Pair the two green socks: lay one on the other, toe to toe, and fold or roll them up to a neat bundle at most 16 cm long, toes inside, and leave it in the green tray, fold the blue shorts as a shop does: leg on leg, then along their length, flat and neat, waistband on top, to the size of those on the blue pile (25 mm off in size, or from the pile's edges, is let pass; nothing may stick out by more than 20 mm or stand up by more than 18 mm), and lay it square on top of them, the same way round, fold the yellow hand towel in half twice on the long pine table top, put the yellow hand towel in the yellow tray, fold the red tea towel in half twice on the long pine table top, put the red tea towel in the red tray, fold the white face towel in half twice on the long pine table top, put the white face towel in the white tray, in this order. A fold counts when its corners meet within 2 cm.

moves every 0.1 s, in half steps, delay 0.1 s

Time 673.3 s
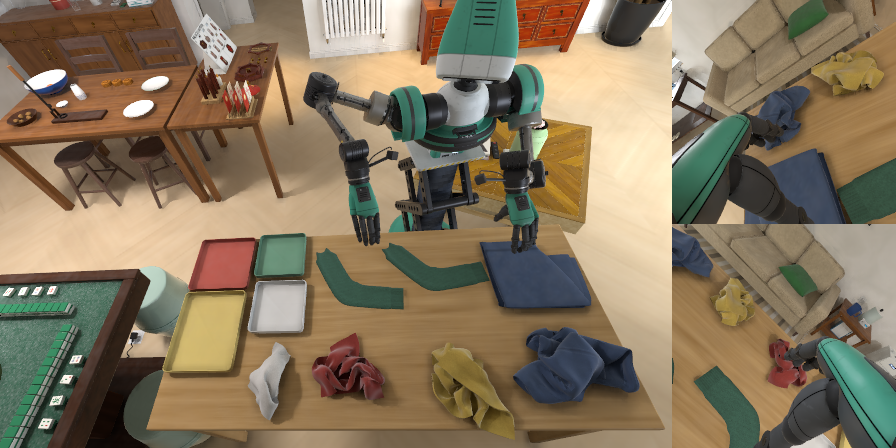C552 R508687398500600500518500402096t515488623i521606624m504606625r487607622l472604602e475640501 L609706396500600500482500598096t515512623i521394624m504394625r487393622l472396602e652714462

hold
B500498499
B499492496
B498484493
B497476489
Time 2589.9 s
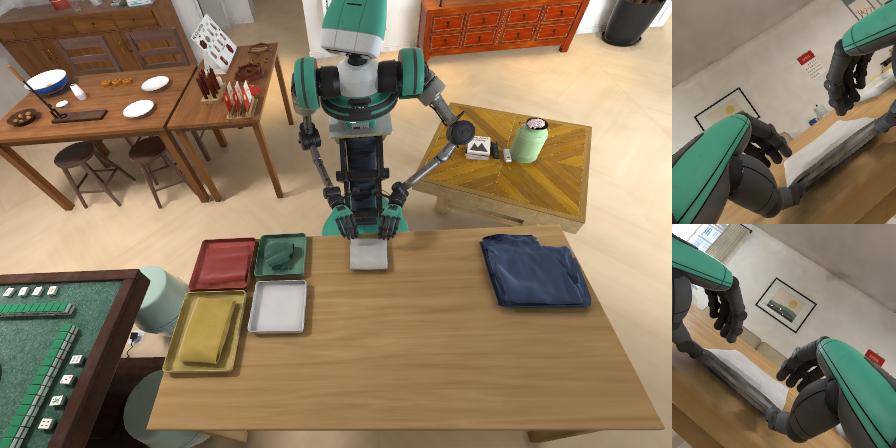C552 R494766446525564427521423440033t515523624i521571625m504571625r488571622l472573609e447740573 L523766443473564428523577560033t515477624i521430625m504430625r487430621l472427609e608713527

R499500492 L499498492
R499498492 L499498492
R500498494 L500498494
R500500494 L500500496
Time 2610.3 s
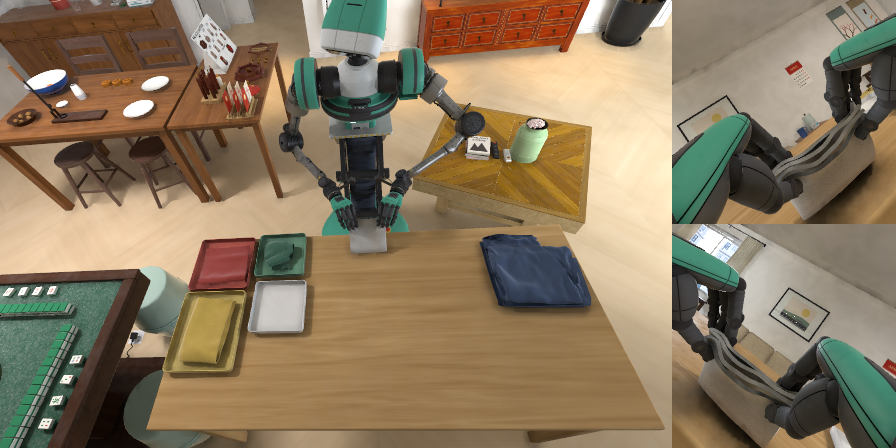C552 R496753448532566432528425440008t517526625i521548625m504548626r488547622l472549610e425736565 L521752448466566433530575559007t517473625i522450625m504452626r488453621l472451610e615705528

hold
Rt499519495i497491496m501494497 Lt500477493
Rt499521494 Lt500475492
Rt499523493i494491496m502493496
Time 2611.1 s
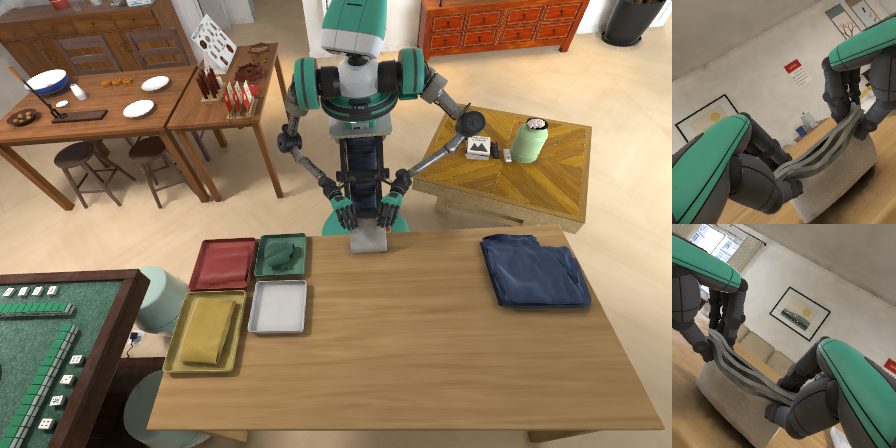C552 R496752448532566432528425440007t517526625i520547624m505548626r488547622l472549610e425735564 L521752448466567434530574560007t517474625i521452625m504453626r488453621l472451610e616704528

R497494497501500502500 L501494497
R498488494503502501500 L502488495502500499500
R498476488503502503500 L502478489504498499500
R499466481505502502500 L502468482505496496500
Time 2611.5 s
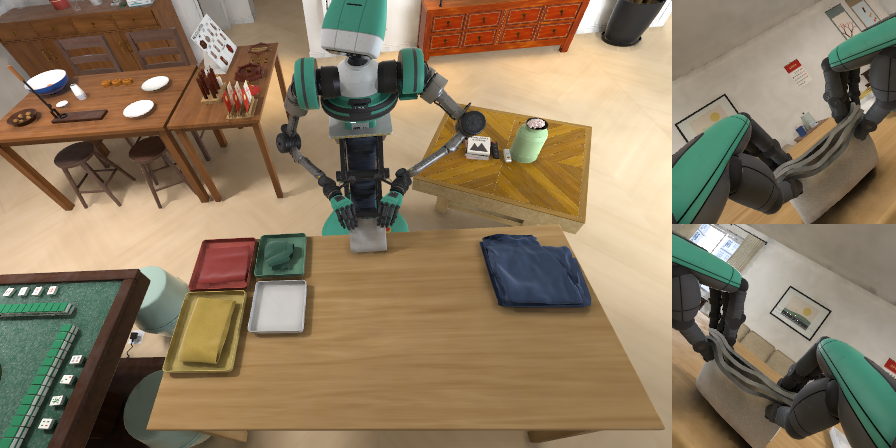C552 R496751447532567433528426439007t517526625i520547624m504548626r488547622l472549610e423735562 L521750447466567434530574560007t517474625i521452625m504453626r488453621l472451610e616704527

R497458475508504504500e461472442 L501456474507496495500
R498450471508504505500 L501450470507496495500
R497446469508504505500 L501446470507498495500
R498448467508502504500 L501446470509498497500
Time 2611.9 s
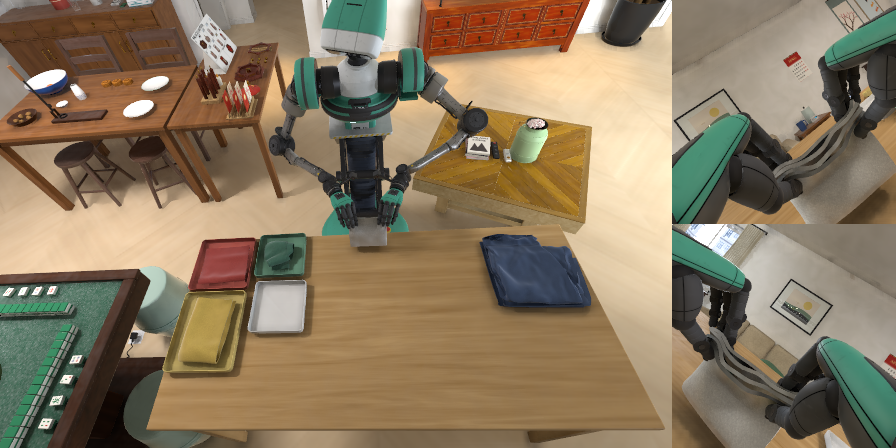C552 R496743443529571435528429435007t517526625i520547624m504548626r488547622l472549610e417730551 L521742442470571436530571564007t517474625i521452625m504453626r488453621l472451610e616700524

R498448467508500504500 L503446467509498497500e501460474
R496446467508500505500i500489495 L502448465507500495500e498458473
R496448465508500504500 L502448465507500495500
R496450465506500504500 L500450466507500495500
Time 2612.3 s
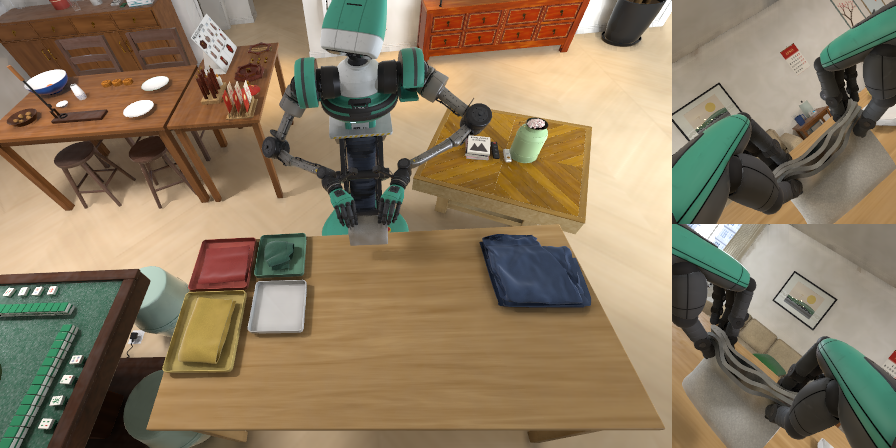C552 R496732436526575439530434431007t517526625i519547624m504548626r488547622l472549610e413723538 L521732436472575440531566568007t517474625i521452625m504453626r488453621l472451610e616692519

R496456467506502504500 L501456470505500496500
R497462474 L503462473506500498500
R497474482503500501500 L504474482
R496482489503500501500 L504484488
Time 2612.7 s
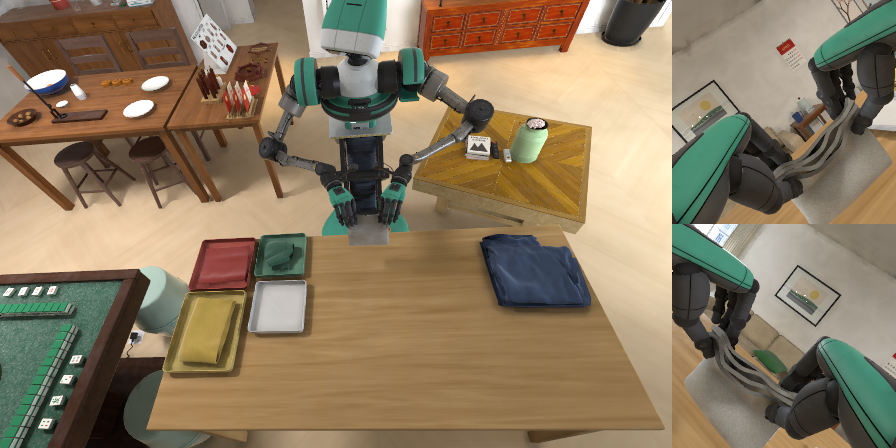C552 R496723429525578442530437428007t516525625i518547624m504548626r488547622l472549610e413718529 L520723429473578444533563571007t517474625i521452625m504453626r488453621l472451610e615686515

R495492493 L502492495
hold
hold
hold
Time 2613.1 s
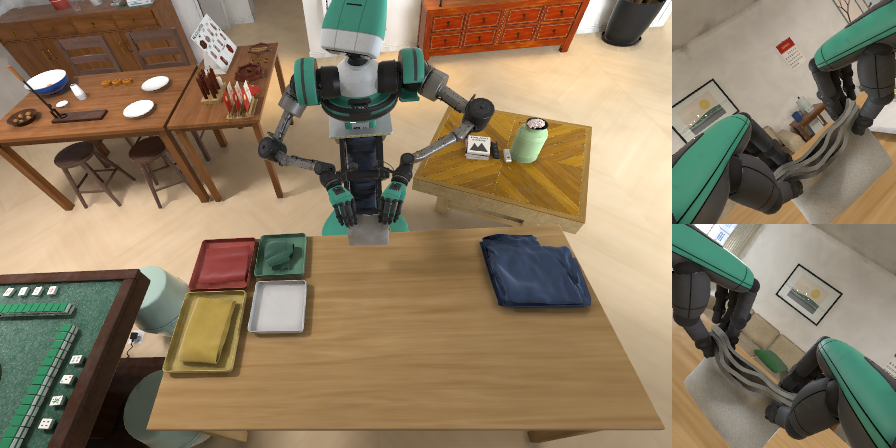C552 R496721428525579443531438428007t516525625i518547624m504547625r488547622l472549610e413716527 L520721428473578444533562571007t517474625i521452625m504453626r488453621l472451610e615685514

hold
B503496500
B508488500
L500500496501498497500 B514480500
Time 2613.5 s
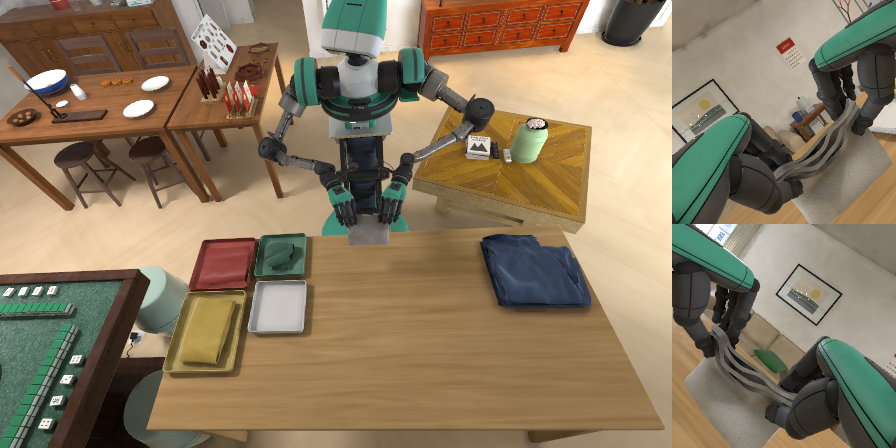C552 R496721428525578443531438428007t516525625i518547624m504547625r488547622l472549610e413716527 L520720428473578444533562571007t517474625i521452625m504453626r488453621l472451610e614685514

B520473500
L496502495 B525466500
B529460500
B533455500
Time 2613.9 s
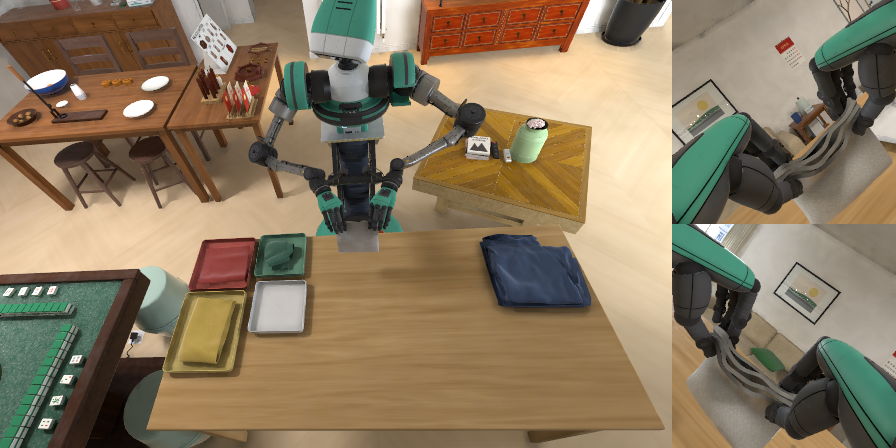C552 R485721420525578443531438428007t516525625i518547624m504547625r488547622l472549610e402716519 L509720420473578444533562571007t517474625i521452625m504453626r488453621l472451610e603685506

B536451500
B538447500
B540445500
B541443500
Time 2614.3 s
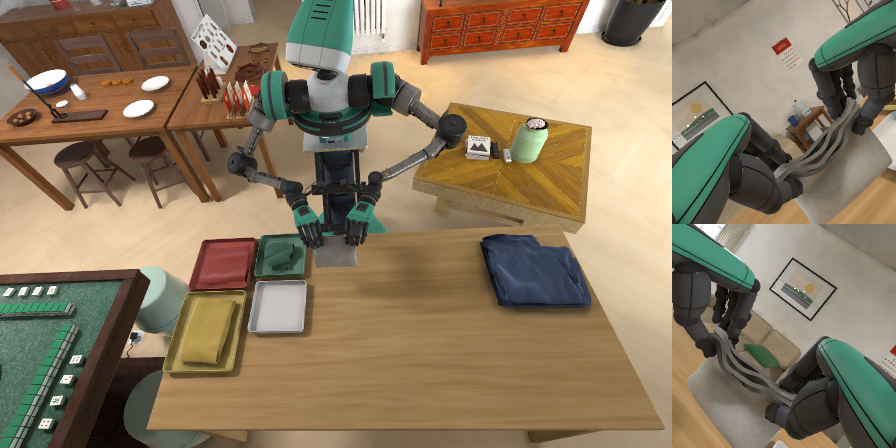C552 R464721405525578443531438428007t516525625i518547624m504547625r488547622l472549610e381716504 L488720405473579444533562571007t517474625i521452625m504453626r488453621l472451610e582685491

B541443500
B541444500
B539447500
B536450500
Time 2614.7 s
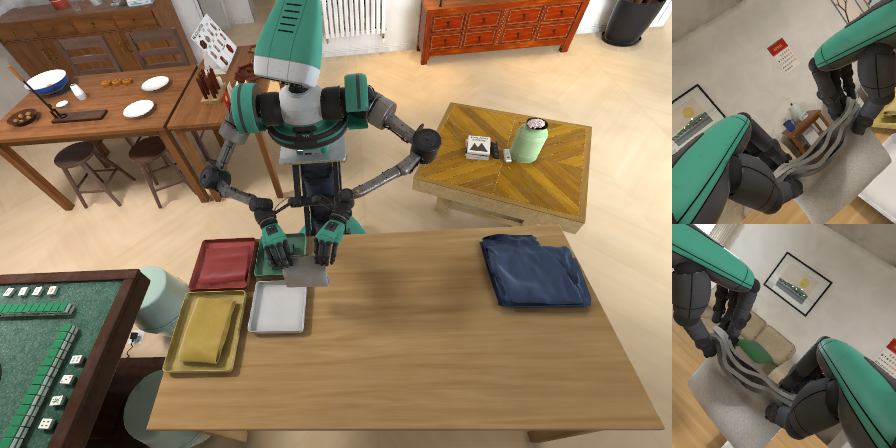C552 R439721388525578443531438428007t516525625i518547624m504547625r488547622l472549610e357716487 L464721388474579444533562571007t517474625i521452625m504453626r488453621l472451610e558685474

B533454500
B530459500
B525466500
B520473500
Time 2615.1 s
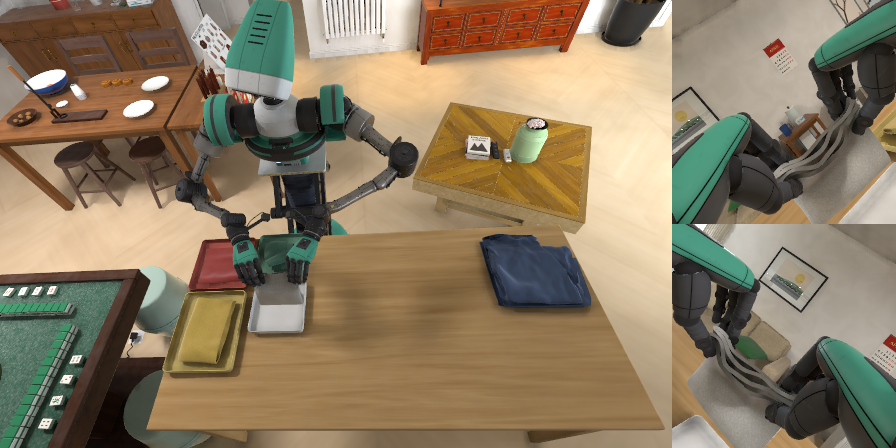C552 R419721373525578443531438428007t516525625i518547624m504547625r488547622l472549610e337716473 L444721373474579444533562572007t517474625i521452625m504453626r488453621l472451610e538685460

B515480500
R501496504 B509487500
hold
hold
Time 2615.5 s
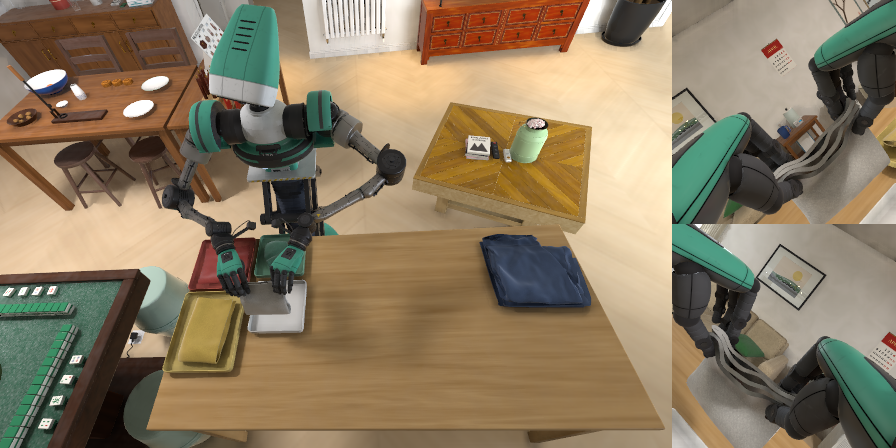C552 R410721367525579443531438428007t516525625i518547624m504547625r488547622l472549610e327716466 L434721367474579444533562572007t517474625i521452625m504453626r488453621l472451610e529685453

hold
hold
hold
hold
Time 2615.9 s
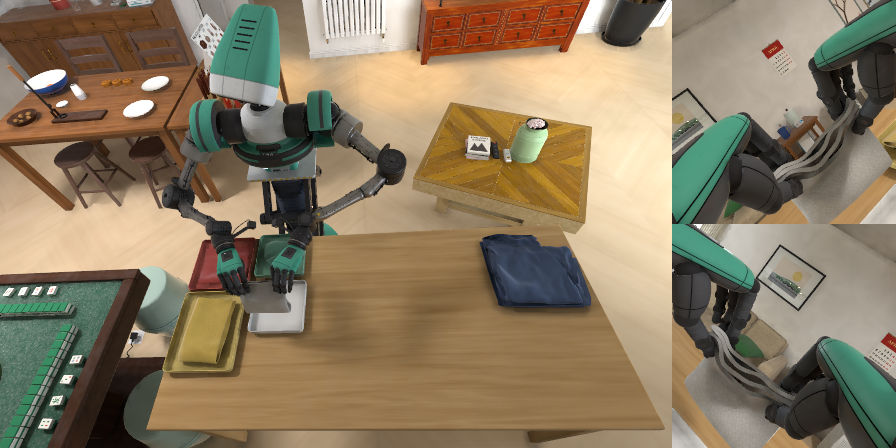C552 R411721367525578443531438428007t516525625i518547624m504547625r488547622l472549610e327716466 L435720367474578444533562571007t517474625i521452625m504453626r488453621l472451610e529685453

hold
hold
hold
hold
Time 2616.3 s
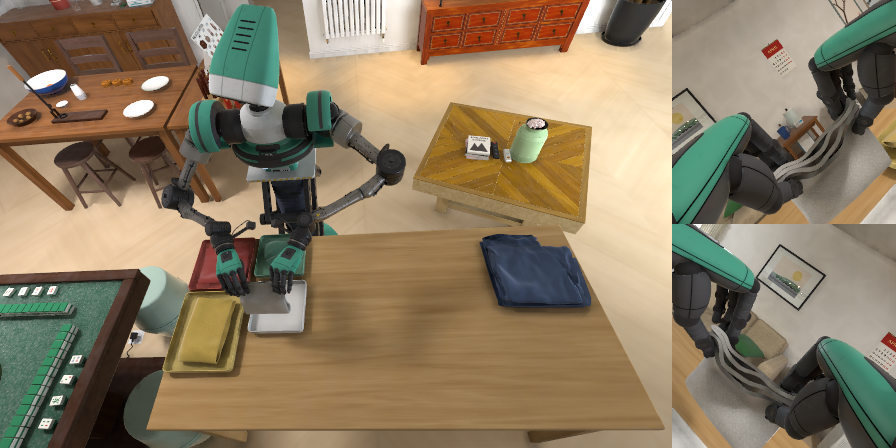C552 R410721367525578443531438428007t516525625i518547624m504547625r488547622l472549610e327716466 L434720367474579444533562571007t517474625i521452625m504453626r488453621l472451610e529685453

R500500500500500500500 L500500500500500500500
hold
R498500501 L500500500
R497504499 L501504497
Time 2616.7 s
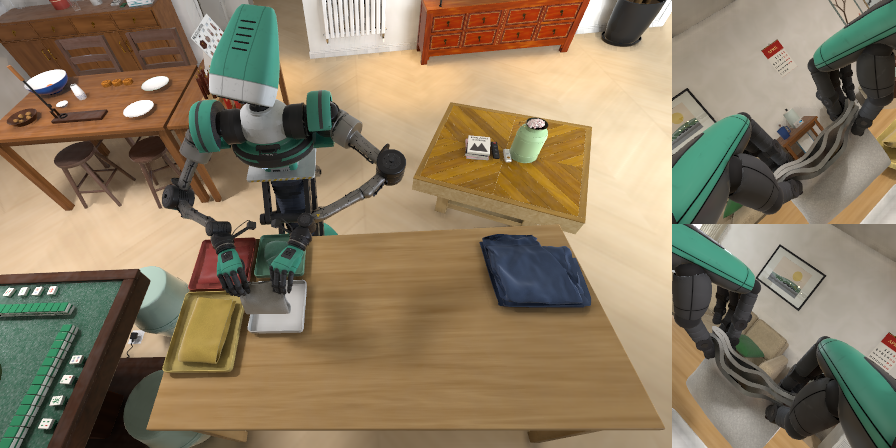C552 R410721367525578443531438428007t516525625i518547624m504547625r488547622l472549610e327716466 L434721367473578444533562571007t517474625i521452625m504453626r488453621l472451610e529685454

R498512494 L500512494
R497522491 L500524489
R496532489 L500532487
R498540488501500502500 L501540485499500498500
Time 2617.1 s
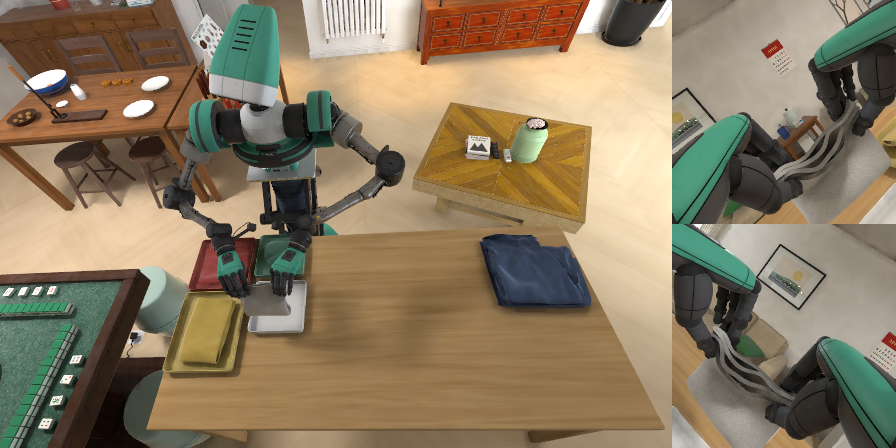C552 R410723366525578443531438428007t516525625i518547624m504547625r488547622l472549610e328717467 L434723366473578444533562571007t517474625i521452625m504453626r488453621l472451610e528686453

R498544488 L501544487
R497546493 L501546491
R499548496 L500546496
R499546496 L501548497e489520500
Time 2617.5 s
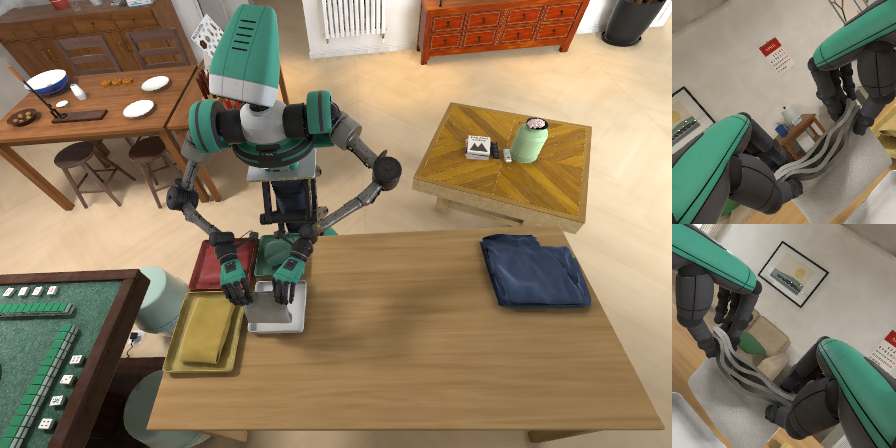C552 R410732364525579444531439428007t516525625i518547624m504547625r488547622l472549610e330720468 L434732363474579444533562571007t517474625i521452625m504453626r488453621l472451610e525692453

R497544497500502500500 L501546497
R497538499 L502538499
R498532505 L501530504
R499522513501500502500 L503522514502500499500
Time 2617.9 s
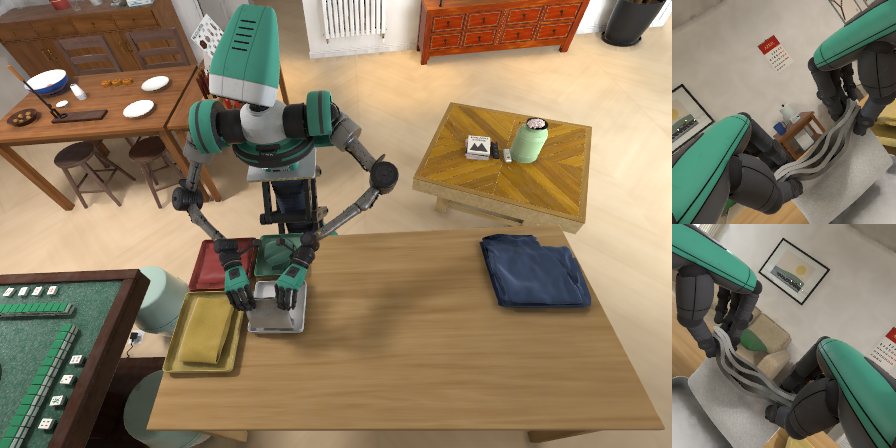C552 R410742363525579443531438427007t516525625i518547624m504547625r488547622l472549610e333723471 L434741363474579444533562571007t517474625i521452625m504453626r488453621l472451610e523696453

R498518524503500501500 L503518525
R499516530503500501500 L503514531503500497500
R497516533503500503500 L501514532
R497516531e487500518 L500516530504500499500
